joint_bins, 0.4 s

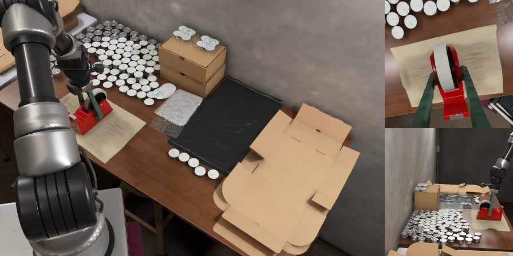R joints -8 59 -12 94 15 22 34, 616 -29 55, 9 -8 -99, -72 -69 -1, 59. Torso joints 263. Camera -337 -128 1042, 63 -18 -76, -20 -98 7

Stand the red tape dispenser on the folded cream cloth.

128 129 128 128 128 127 128 133 128
